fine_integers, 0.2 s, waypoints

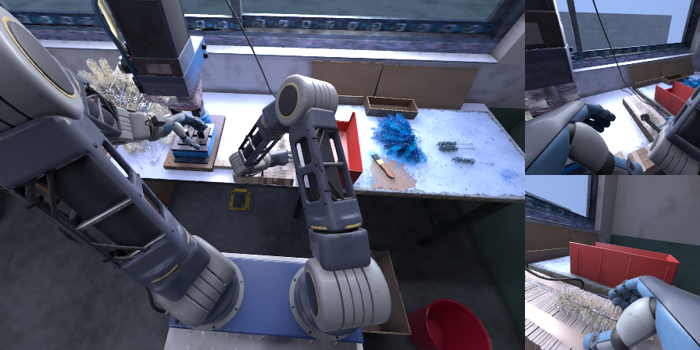R 704 -34 821, 70 -17 -69, -3 -98 21, 56, tips 14 3 104, 17 74 105, 3 71 105, -11 73 102. L 580 218 1026, 0 -71 -71, -100 0 0, 67, tips 12 0 104, 18 -79 106, 3 -79 105, -10 -79 102. Camera 134 5 1485, 57 4 -82, 7 -100 0
70440,-3396,82089,27123,747,11161,5630,1370,349,10448,1727,7426,10510,328,7052,10524,-1074,7329,10187,58015,21771,102638,17579,-17582,7292,6663,1246,31,10440,1754,-7898,10552,296,-7887,10523,-1050,-7874,10179

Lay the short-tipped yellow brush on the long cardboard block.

70449,-3388,82104,27120,748,11170,5695,1282,381,10452,1726,7394,10495,332,7361,10507,-1061,7414,10172,58013,21761,102641,17553,-17578,7289,6707,1264,107,10455,1749,-7888,10552,300,-7907,10524,-1047,-7833,10184
